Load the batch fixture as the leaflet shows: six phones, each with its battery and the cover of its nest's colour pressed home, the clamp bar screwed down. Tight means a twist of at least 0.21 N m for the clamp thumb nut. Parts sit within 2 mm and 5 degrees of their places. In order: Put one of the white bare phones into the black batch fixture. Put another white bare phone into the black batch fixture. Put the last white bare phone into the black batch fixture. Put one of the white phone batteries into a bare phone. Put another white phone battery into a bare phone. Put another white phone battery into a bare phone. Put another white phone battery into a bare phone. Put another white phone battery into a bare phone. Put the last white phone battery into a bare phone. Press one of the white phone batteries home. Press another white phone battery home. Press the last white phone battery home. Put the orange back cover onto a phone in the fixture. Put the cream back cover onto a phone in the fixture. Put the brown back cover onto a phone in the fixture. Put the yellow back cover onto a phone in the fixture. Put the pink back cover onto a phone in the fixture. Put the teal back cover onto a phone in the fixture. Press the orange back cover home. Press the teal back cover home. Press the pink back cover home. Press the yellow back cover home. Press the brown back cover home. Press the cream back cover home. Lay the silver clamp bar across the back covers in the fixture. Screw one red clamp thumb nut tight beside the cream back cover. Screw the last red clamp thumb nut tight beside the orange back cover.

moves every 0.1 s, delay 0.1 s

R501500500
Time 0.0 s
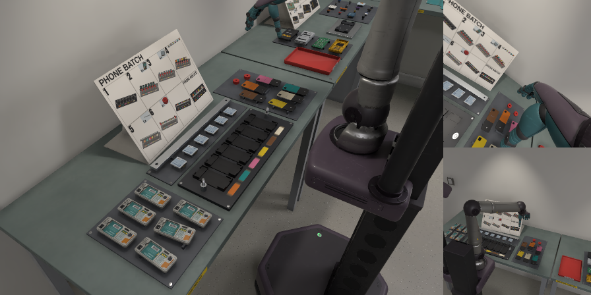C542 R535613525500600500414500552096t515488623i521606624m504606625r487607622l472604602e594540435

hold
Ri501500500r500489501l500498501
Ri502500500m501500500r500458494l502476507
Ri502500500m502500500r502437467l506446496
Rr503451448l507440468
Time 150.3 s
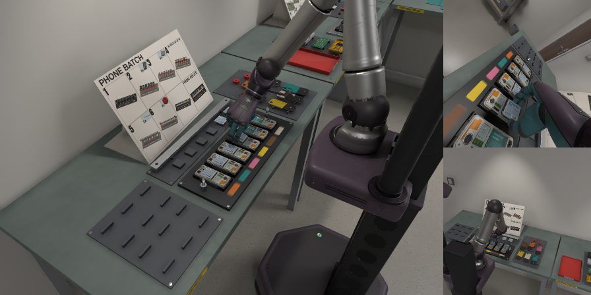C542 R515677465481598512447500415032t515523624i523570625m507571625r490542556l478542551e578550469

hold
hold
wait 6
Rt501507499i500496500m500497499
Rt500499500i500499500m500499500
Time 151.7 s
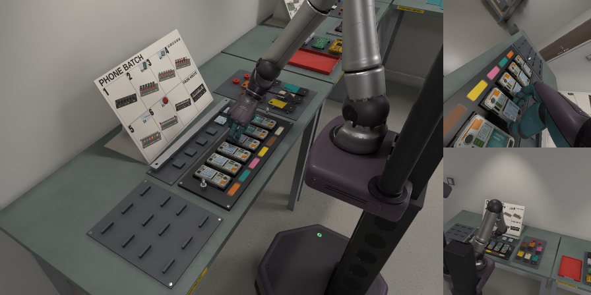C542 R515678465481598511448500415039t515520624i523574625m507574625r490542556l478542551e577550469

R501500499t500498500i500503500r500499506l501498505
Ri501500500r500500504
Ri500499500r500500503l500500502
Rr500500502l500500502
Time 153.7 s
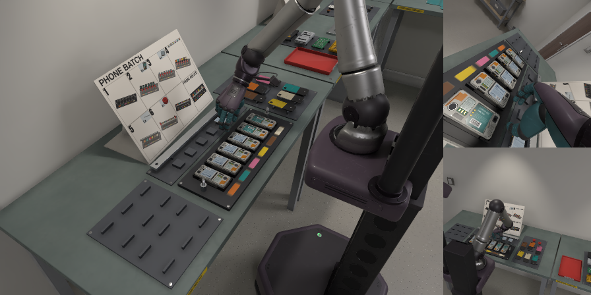C542 R507675479489599506448499414045t515517624i523577625m507577625r490540566l478539559e570554473

R481502535497500493500
R486504526498500495500
R489507518498500497500
R494511511499500498500
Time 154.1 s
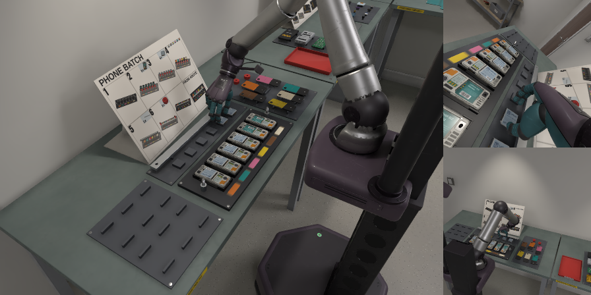C542 R500676491498600501448500414045t515517624i523577625m507577625r490540566l478539559e562562480

R498514506
R501514502
R501513500
R501508500
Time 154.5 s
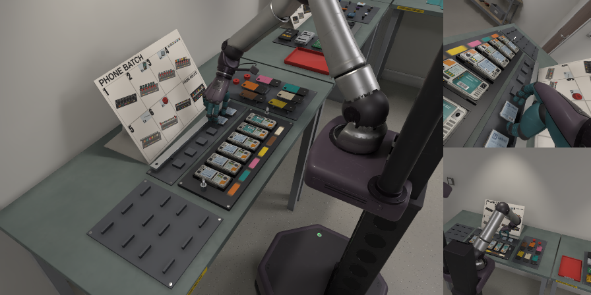C542 R498680494500600500449500414045t515517624i523577625m507577625r490540566l478539559e559566483

R501504499
hold
hold
hold
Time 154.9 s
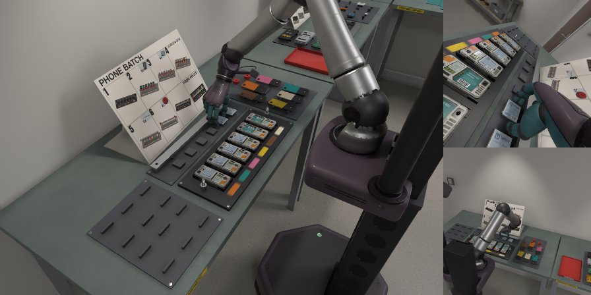C542 R498683494500600500448500414045t515517624i523577625m507577625r490540566l478539559e559567484

hold
hold
hold
hold
R501500499
hold
hold
R501499500
hold
R501499501
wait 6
R501499500
R501498500
hold
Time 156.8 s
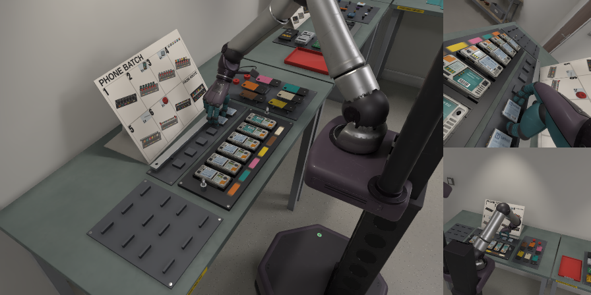C542 R499683494500600500448500414045t515517624i523577625m507577625r490540566l478539559e559567484

hold
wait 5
Rt500505500i500495500m499495500
hold
Rt500505500i500495500m500495500
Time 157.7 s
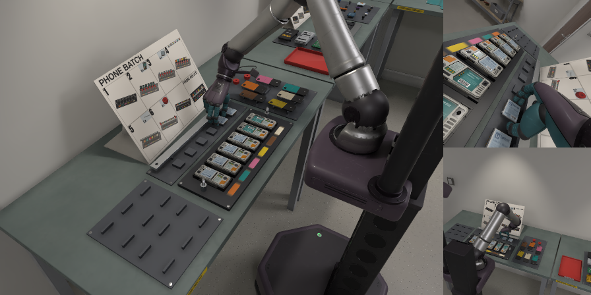C542 R499682494500600500448500414043t515518625i523576625m507576625r490540566l478539559e559567484

Rt500505500i500495500m500495500
Rt500501500i500495500m500495500
Rt500502500i500499500m500499500
Rt501508498i500498499m500499499r500500499l501500499
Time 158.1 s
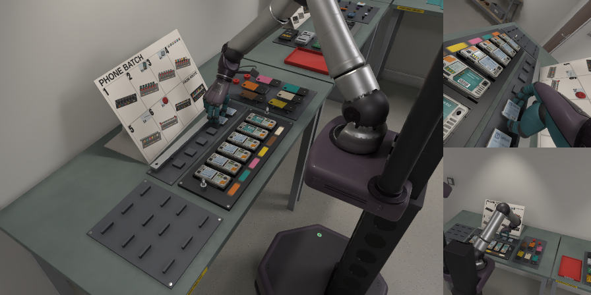C542 R499682494500600500448500414034t515521625i524570626m506570626r490540566l478539559e559567484

Rt501514497i500496499m500497498r500500497l501500497
Rt501514497i499495499m500495498
Ri499493498m500493498r500500497l501500497
Ri499492498r500500497l500500498
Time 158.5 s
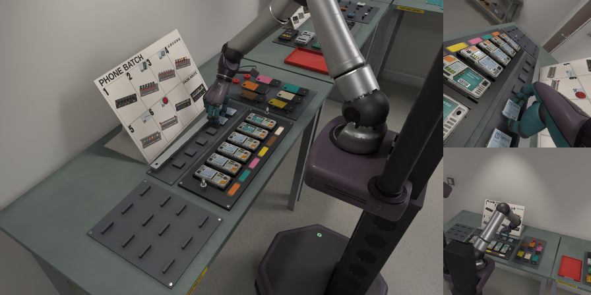C542 R499682494500600500448500414033t515523624i524571625m506571625r490540563l479539557e559567484

Rl500500498
Ri499493499r500500497l500500498
hold
Rr500501497l500501498
R501496499
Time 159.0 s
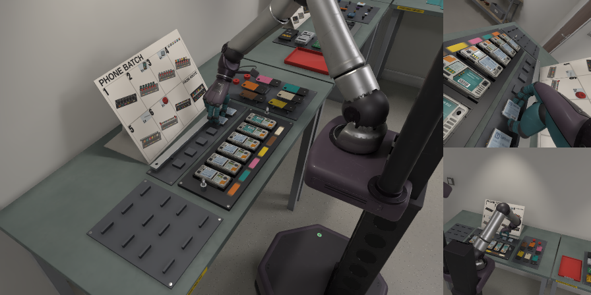C542 R499682494500600500448500414032t515523624i523570625m507571625r490540559l479539553e559567484

R502492499e499496495
R502487499r500501499l500501499
R504483499
R508482497501500502500
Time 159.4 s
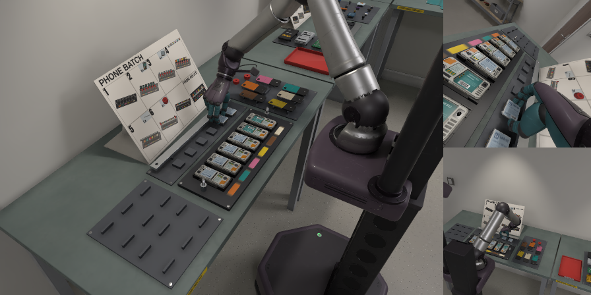C542 R499680494500600500448500414032t515523624i523570625m507571625r490541557l479541552e559566482

R514484493501500503500r499501499l500501499
R522490488502500505500
R528494483503500506500
R535497478505500507500
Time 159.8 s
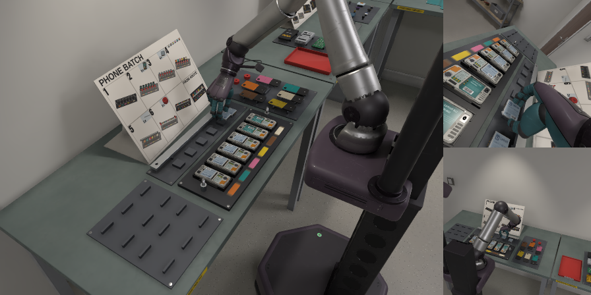C542 R502675492497600501448500414032t515523624i523570625m507571625r490542556l478542551e564561479

R540498474506500508500
R540498473506500509500
R537499475505500508500
R531500479504499507500
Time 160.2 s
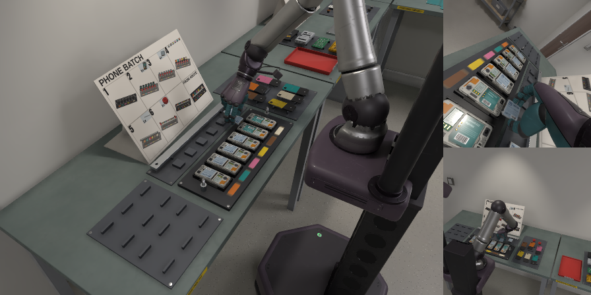C542 R514675485488599508448500414032t515523624i523570625m507571625r490542556l478542551e574554474

R525502483503499505500
R518505489
R511507494501500502500
hold
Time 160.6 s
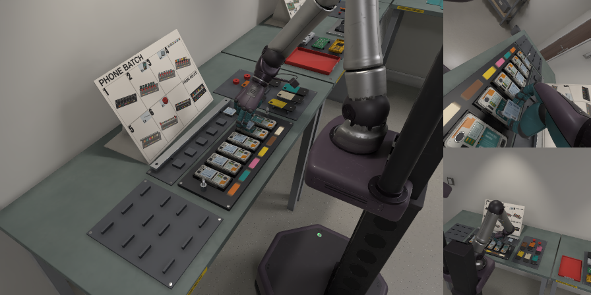C542 R522675479482598512449501414032t515523624i523570625m507571625r490542556l478542551e581550470

hold
R502501499
R501500499
hold
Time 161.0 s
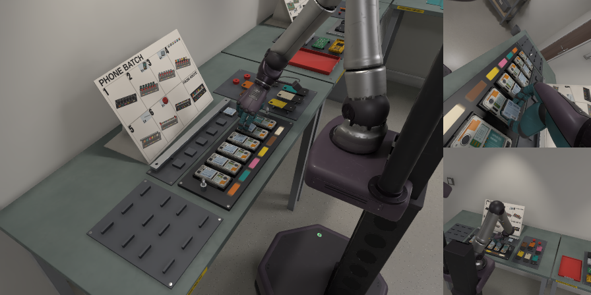C542 R523677478481597512449500414032t515523624i523570625m507571625r490542556l478542551e581550471

hold
hold
R501500500
R502500501499501501500
hold
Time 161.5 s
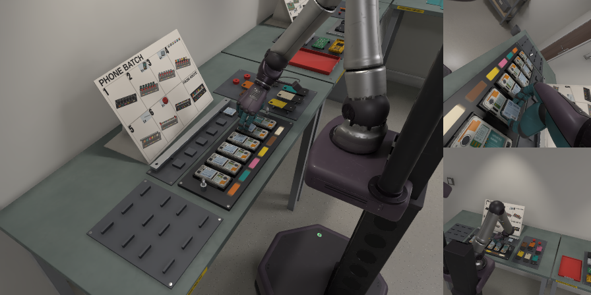C542 R523677478481597512449500414032t515523624i523570625m507571625r490542556l478542551e581550471

R502501501
hold
R501502500
hold
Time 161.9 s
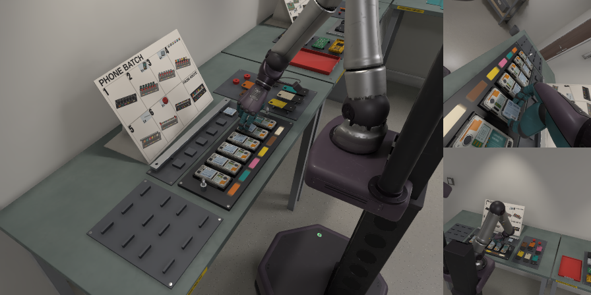C542 R524677479480597511448499415032t515523624i523570625m507571625r490542556l478542551e581551472

R502500500
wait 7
R500500499
R500499499500499500500
Re496500498
